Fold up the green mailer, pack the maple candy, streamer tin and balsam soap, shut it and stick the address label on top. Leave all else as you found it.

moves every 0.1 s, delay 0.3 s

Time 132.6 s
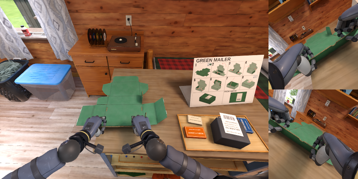C546 R496648323474590535483460590000t518537606i519551608m507545562r490543556l478542551e585630250 L459649323524590536486540409000t518463606i519449607m507454564r490457556l478458551e380609233 E487546

R515501499499498500500 L514501497
hold
L500501500500500500500
hold
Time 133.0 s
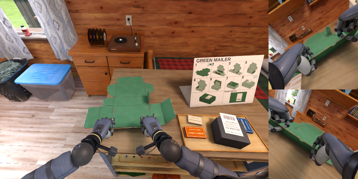C546 R508648322473590534480460590000t518537606i519551608m507545562r490543556l478542551e598622248 L471649321523590536489540409000t518463606i519449607m507454564r490457556l478458551e388616236 E488546

hold
R499501500 L499501500
R498501501 L497501500 B500500497
R496501501 L496501500500499500500 B500500493
R495501501500498499500 L495501499 B500500488
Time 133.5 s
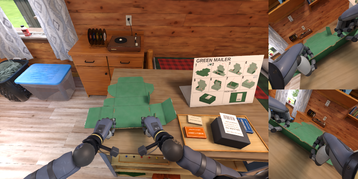C546 R509648322473590534479460589000t518537606i519551608m507545562r490543556l478542551e600621248 L471649321523590537489540409000t518463606i519449607m507454564r490457556l478458551e390617236 E488546

R495501501 L495501499500499500500 B500500484
R494501501500498500500 L494501499500498501500 B500500481
R492501501499497500500 L491501498500498501500 B500500480
R489501500499496500500 L488501497500497500500 B500500479
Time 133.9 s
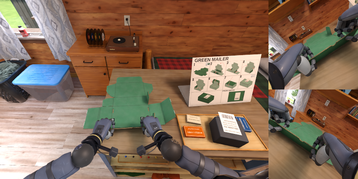C546 R507648322473590534479460589000t518537606i519551608m507545562r490543556l478542551e599622249 L470649320523590537490540409000t518463606i519449607m507454563r490457556l478458551e390617235 E488546

R486501500500496500500 L486501497500496500500 B500500479
R486501501500496500500 L486501496500496500500 B500500479
R486501501500495500500 L487501496500497500500 B499500480
R487501501500495499500 L487501496500497500500 B499500483
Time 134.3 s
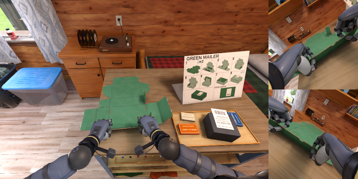C546 R504648322472590533476460589000t518537606i519551608m507545562r490543556l478542551e596623251 L466649319521590538493540409000t518463606i519449607m507454563r490457556l478458551e388616232 E487546

R487501500499496499500 L488501496500497500500 B500500486
R488501500499497500500 L489501496499497500500e494494495 B500500490
R489501500500497500500 L489501497499497500500e494494496 B500500494
R490501499500497500500 L491501497e495496496
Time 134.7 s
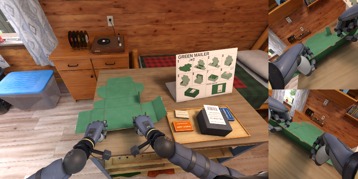C546 R498648322470590531470460587000t518537606i519551608m507545562r490543556l478542551e593625253 L461649317519590539498540408000t518463606i519449607m507454563r490457556l478458551e385615228 E488546

R492501499 L493501497500498500500e497498496
R494501500500498500500 L495501498
L497501499
R498501500 L498501499
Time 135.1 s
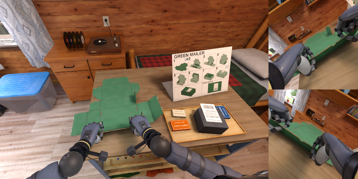C546 R493648322469590530467460586000t518537606i519551608m507545562r490543556l478542551e590626255 L456649316518590540502540408000t518463606i519449607m507454563r490457556l478458551e383613225 E488546

R499501500499499499500
hold
R499501501
hold
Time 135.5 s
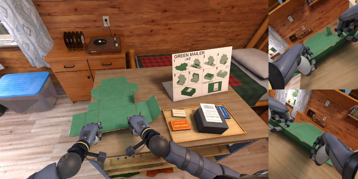C546 R492648322468590530466460585000t518537606i519551608m507545562r490543556l478542551e590627256 L455649315517590540503540408000t518463606i519449607m507454563r490457556l478458551e382612224 E488546

hold
R500500500500500500500t502515492i503487491 L500500500t501486492i503513491m500501499
Rt501506497i501494497 Lt500494497i501506497m500501500
Rt500499500i500501500 Lt500501500i500499500m500500501
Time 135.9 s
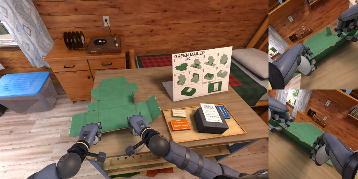C546 R492648322468590529466461585000t518537606i519551608m507545562r490543556l478542551e589626256 L455649315517590540504540408000t518463606i519449607m507454563r490457556l478458551e382612224 E488546

Rt500498500i500502500 Lt500502500i500498500m500499501
Rt500497500i500503500 Lt500503500i500497500
R499500501t500496500i499504500 Lt500504501i499496500
Rt499490500i498512500m500499504r500499504l501498502 Lt499509500i498487500m500500502r500500503l501502502
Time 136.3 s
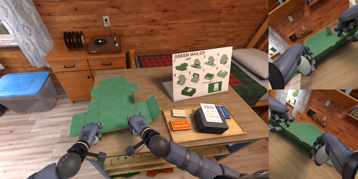C546 R492648322468590529466460585000t518536606i519552608m507545562r490543556l478542551e590627256 L455649315517590540503540408000t518464606i519448608m507454563r490457556l478458551e383612224 E488546

Rt499484501i498519500m500499506l501498503 Lt498516501i497480500m500502505r500501504l501502503
Rt497483508i497524506m500500507r500498507l500498506 L500500500t498515503i498480500m500503510r500502507l500502506
Rt498482515i497525516m500500506 Lt499509501m499502510
Rt500475516i498526516m500500505r500501503 Lm500501505r500499503l501501503
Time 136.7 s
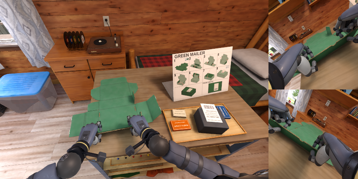C546 R492648322469590529466461585009t517528606i518561608m507544565r490542558l479541552e590626256 L455649315517590540503540408011t518472606i518438608m507453565r490458558l478460552e383612224 E488546

Rt502474508i500523507m499500504r500500502l501500502 Lm500500501r500500502l501500502
Rt500483501r500500502 Lr500500502l501500502
Rm500500501r500499502l501500502 Lt500501499
Rt498497499l500500501 Lr500501501
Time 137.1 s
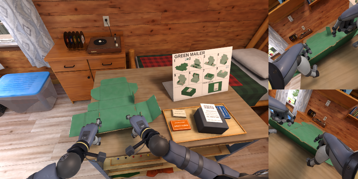C546 R492648322468590529466461585055t516500624i514597625m507544572r490542564l478539558e590626256 L455649315517590540503540408029t516483608i516422608m506456574r490459564l479461558e382612224 E488546

hold
hold
hold
hold
hold
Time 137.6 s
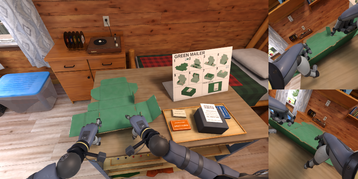C546 R492648322468590529466461585072t515488623i515605624m506544574r490541566l479539559e590626256 L455649315517590540503540408030t516484607i516422608m506456574r490460566l479461559e382612224 E488546

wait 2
R500499499 L500499500
R502486492 L501493496
R503470485500499500500 L501485492
R503466490500494498500 L502480489
R501473503499489497500 L502479488500501501500
R499484514498485496500 L500483492499503501500
R497491519498484496500 L498488497498506502500
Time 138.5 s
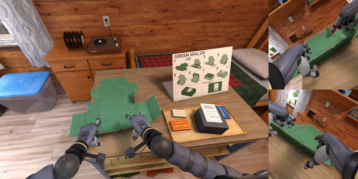C546 R492640318468590529464461585072t515487623i515605624m506544574r490541566l479539559e591626256 L455645313517590540503540408030t516484607i516422608m506456574r490460566l479461559e382611224 E488546

R497493520498483496500 L497493500497507503500
R497493519498483496500 L496496500497507504500
R498493519499484496500 L496498500497507503500
R498493520499484496500 L496498501497508503500
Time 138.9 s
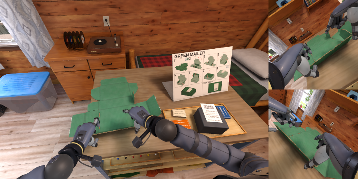C546 R492634323469593520445465576072t515487623i515605624m506544574r490541566l479539559e595619270 L455638309517591537497538408030t516484607i516422608m506456574r490460566l479461559e378608224 E487546

R497494520498484496500 L496499502497508503500
R497494520498484496500 L495499502497507503500
R496496519499484496500 L496500502497507503500
R495499517499484496500 L496500502497507503500
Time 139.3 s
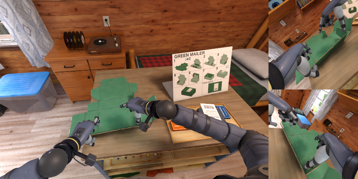C546 R491631331471595511426470561072t515487623i515605624m506544574r490541566l479539559e598608286 L453637310516594531485534407030t516484607i516422608m506456574r490460566l479461559e374602227 E488546

R493504515499485495500 L496500502497508503500
R491507514500485494500 L495500502497507503500
R489510513501484494500 L495500502497507503500
R488512513501484494500 L496500502497507503500
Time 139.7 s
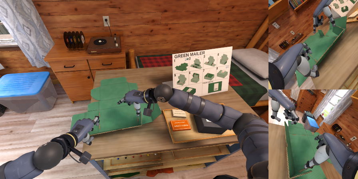C546 R489630339476597503412477542072t515487623i515605624m506544574r490541566l479539559e596599297 L452637310515596526474529408030t516484607i516422608m506456574r490460566l479461559e371597229 E488546

R489513512501485493500e476494518 L496500503498508503500
R489512512502485493500 L496501502498508503500
R489512512502485494500 L496502502497507503500
R489513512501485494500 L496502502497507504500
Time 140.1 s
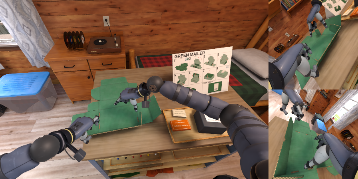C546 R485635344485599499403485521072t515487623i515605624m506544574r490541566l479539559e588597305 L450638311513597520463523410030t516484607i516422608m506456574r490460566l479461559e369592232 E488546

R489513512501485493500 L496503502497507503500
R489513512502485493500 L496504502497507503500
R490521510502487494500 L497510502498506502500
R492529507501490496500 L498516501499504501500
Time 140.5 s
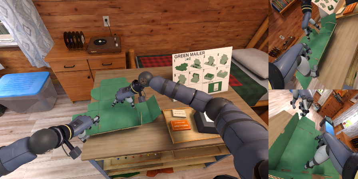C546 R480641349494600499400494498072t515487623i515605624m506544574r490541566l479539559e576595312 L448638312510598515452518414030t516484607i516422608m506456574r490460566l479461559e368588235 E488546

R496530504500494498500 L499518500e502503502
R499526502500497499500 L500516500500500501500
R500520500 L501514500
R500515499 L501514499500500500500
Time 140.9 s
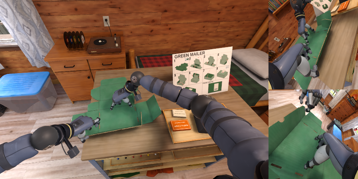C546 R477650353502600500402502481072t515487623i515605624m506544574r490541566l479539559e564595315 L447644312508599512446514417030t516484607i516422608m506456574r490460566l479461559e368587236 E488546

R501516499 L500513500
R501520499 L499514501
R501521500t501501501 L499511502
Rt501502501i501500500
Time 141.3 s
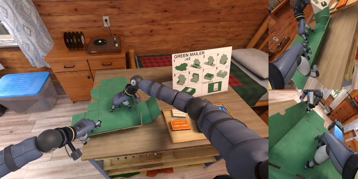C546 R476656354501600500402501479073t514487622i515606624m506544574r490541566l479539559e560598314 L447650312508599512446514417030t516484607i516422608m506456574r490460566l479461559e368589237 E488546

Rt501503501
hold
Rt501504501i500501500 L498501503
hold
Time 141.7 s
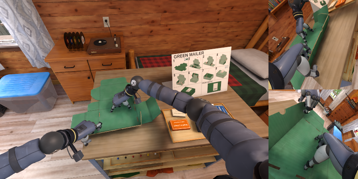C546 R476656355499600501402499479074t515486622i515605624m506544574r490541566l479539559e559599315 L447653313508599512446514417030t516484607i516422608m506456574r490460566l479461559e369591238 E488546

L498501504
Rt501505502 L497501506
Rt501506502 L497502506
hold
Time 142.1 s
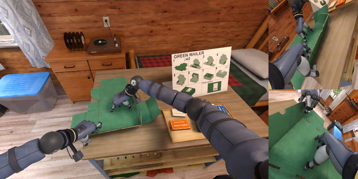C546 R476656355499600501402500479074t515486622i515605624m506544574r490541566l479539559e559599315 L447653313508599512446514417030t516484607i516422608m506456574r490460566l479461559e369591238 E488546

hold
Rt500507502
R501521499
hold
hold
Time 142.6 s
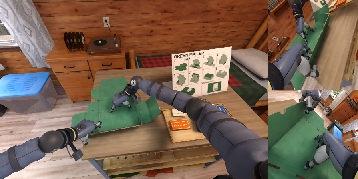C546 R476656355500600501402500479074t515486622i515605624m506544574r490541566l479539559e559599315 L446653314508599512446514417030t516484607i516422608m506456574r490460566l479461559e369591238 E488546

Rt500507501 L492495514499504500500
Rt500506501 L488489525499508500500
Rt501506501 L492485532500512500500
L503486531500515500500
L513488529500516499500t499500500
L522493525499516499500
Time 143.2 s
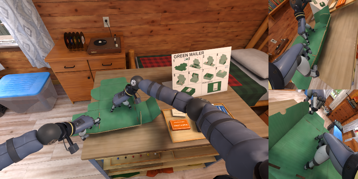C546 R476656355500600501402500479074t515486622i515606624m506544574r490541566l479539559e559599315 L443650319508599511439514422030t517484607i516422608m506456574r490460566l479461559e368587242 E488546

L528499519499516500500
Rt500506501 L531504514500517500500
L531508507500517500500t500499500
L530510500499516500500
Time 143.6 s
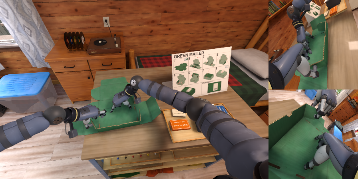C546 R476656355500600501402500479074t515486622i515606623m506544574r490541566l479539559e559598315 L450645329511599509423514438031t516485607i516422608m506456574r490460566l479461559e371583255 E488546

Ri500499500 L528513491499514500500e514507515
L523514487500512499500e510506509
L513510491500508499500t501499499e505505503
L502504499
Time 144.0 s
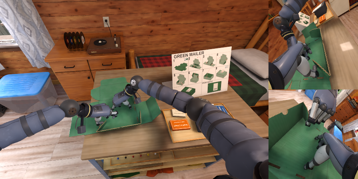C546 R476656355500600501402500479074t515486622i515606623m506544574r490541566l479539559e559598315 L464647330512599506410513458030t515484607i516422608m506456574r490460566l479461559e378586266 E488546

L487496511499497500500
R501521499 L475491518499493500500
L467490516500490500500t500501500
Ri500499500 L465490508500489500500
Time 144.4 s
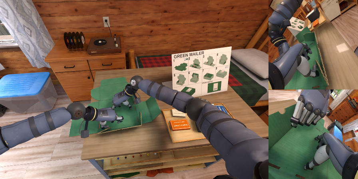C546 R476656355500600501402500479074t515486622i515605624m506544574r490541566l479539559e559598315 L469650326513599505407514467029t516483607i516422608m506456574r490460566l479461559e381587268 E488546

L466487500500490500500
R501521499500501497500t499507501 L470483499499491499500t500501500
R501521498504501498500t499507502 L473481513499494500500
R501521498507501499500 L475482529
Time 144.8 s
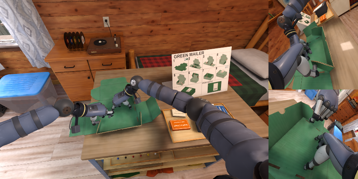C546 R476656355500600501402500479074t515486622i515605624m506544574r490541566l479539559e559598315 L456645330512599507412514454029t516483607i516422608m506456574r490460566l479461559e376584263 E488546

R502521498509501499500 L473492539e505494513
R502521499509500498500 L471505541499499501500
R502521499509500498500e510504495 L470514540499499501500
R502521499510501499500i502501500 L471520538498499501500
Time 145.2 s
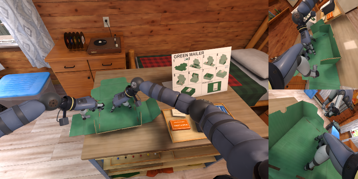C546 R476656355498600507402500479074t514485621i515604624m506544574r490541566l479539559e562599314 L446637334511599508416514448030t516484607i516422608m506456574r490460566l479461559e372579259 E488546

R502521500510501499500i502501499 L474527536498499502500
R501521500509501499500t501507501 L478533535499499502500
R501522500509501499500t502507501i503502499 L481537534499498502500
R501521501509500499500i503502499 L482537531
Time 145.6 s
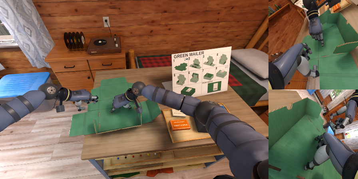C546 R476656354495597524402500480074t513486622i514605624m506544574r490541566l479539559e568600313 L433641351510599506416511446030t516484607i516422608m506456574r490460566l479461559e377581266 E488546

R501521502505500498500t503506502i503503499 L488525520
L494512509
Rt504506502i504503499
hold
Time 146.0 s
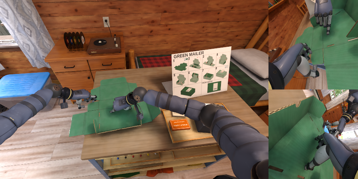C546 R476656354493592537402500480074t513486621i514606623m506544574r490541566l479539559e572601310 L425655363508600505417509445030t516484607i516422608m506456574r490460566l479461559e388588275 E488546

Ri505505498
Ri505505498
Rt505506502 L499504504
Ri506505498 L499506505
Ri506506498
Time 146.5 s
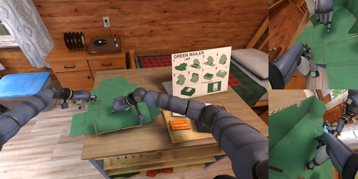C546 R476656354493592538402500480074t513486622i514606623m506544574r490541566l479539559e572602310 L425655364507600505417509445030t516484607i516422608m506456574r490460566l479461559e390589277 E488546

hold
Rt505506501i506507497
hold
hold
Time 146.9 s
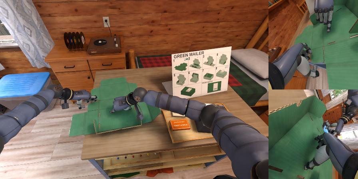C546 R476656354493592538402501480074t514486622i515606623m506544574r490541566l479539559e572602310 L425656364507600505417509445030t516484607i516422608m506456574r490460566l479461559e390589277 E488546

Rt506505501
R499521501t505506502
L499508504
Rt505506502 L501515504
L504517504
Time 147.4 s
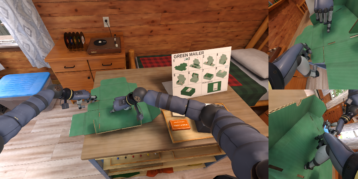C546 R476656355494592538402501480074t515487622i515608623m506544574r490541566l479539559e572602310 L425656364507600505417509445030t516484607i516422608m506456574r490460566l479461559e390589277 E488546

Rt506507502 L505512505
Rt506506501 L505507505
Ri506506497 L505506504
L505504504i499499501
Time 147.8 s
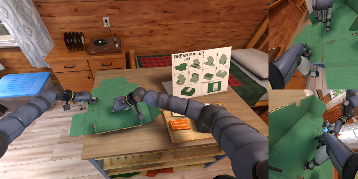C546 R476656354493592538402501480075t515486622i515607623m506544574r490541566l479539559e572602310 L426659364507600505417509445030t516484607i516422608m506456574r490460566l479461559e392591277 E488546

Rt506506502 L503502504
L503499504e498495501
L503495503501500497500e494495498
L503491503502500496500e493498495
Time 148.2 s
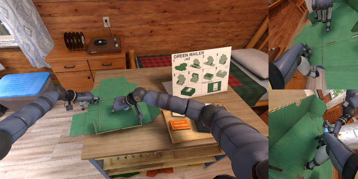C546 R476656355494592539402501480075t515486622i515608623m506544574r490541566l479539559e572602310 L428660365507600506417509445030t516484607i516423607m506456574r490460566l479461559e394591278 E488546

L504490504503500495500t501498500e494500495
Ri506505498 L504491504503500495500
Rt505506501 L505491504503500494500
L505493504t502498499
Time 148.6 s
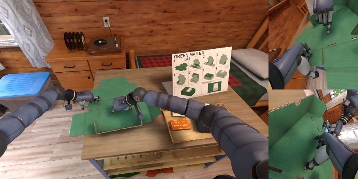C546 R476656355493592538402501480076t515485622i515608623m506544574r490541566l479539559e572602310 L429657365510599507417512445031t515485607i516422608m506456574r490460566l479461559e392590277 E488546

L504498504500500497500
Rt507506501 Lt502497499
Rt506506501i506504498 Lt502497499
Rt505506501
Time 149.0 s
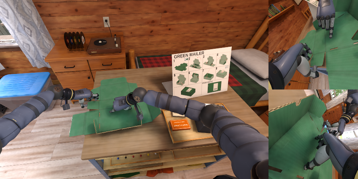C546 R476656355493592538402501480076t515486622i515609622m506544574r490541566l479539559e572602310 L430653365516598512418520446031t515485608i516422608m506456574r490460566l479461559e390590275 E488546

Ri506503498
Ri506503499 L505500504501500497500t502498499
L509493504505500492500
Ri506502499 L513488504508501487500
